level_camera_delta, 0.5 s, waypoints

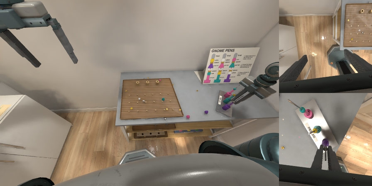R 643 525 343, 0 100 -1, 32 -1 -95, 15. L -328 209 322, 0 100 0, 98 0 18, 128. Base. Camera 1458, 0 79 62, 100 0 0

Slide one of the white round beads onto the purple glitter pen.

R500503501501500500523 L500500500500500500500 B500500500
